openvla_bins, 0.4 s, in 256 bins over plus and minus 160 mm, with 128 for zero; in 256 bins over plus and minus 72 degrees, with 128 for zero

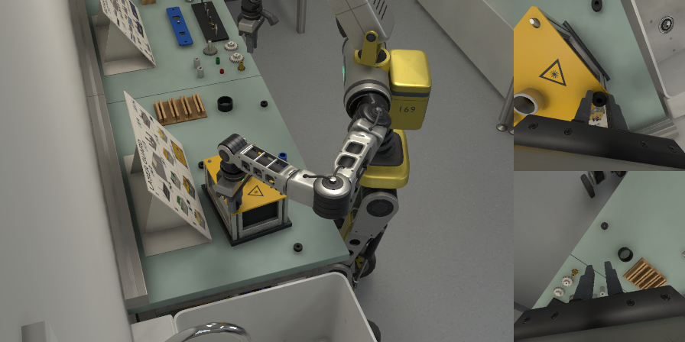R -16 -414 2168, 0 70 71, -38 66 -65, 20. L -59 91 1764, 0 70 71, -46 63 -62, 24. Base. Camera 1475, 0 -70 -72

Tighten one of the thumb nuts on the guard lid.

128 128 128 128 128 128 47 128 128 128 128 128 128 91 128 128 128
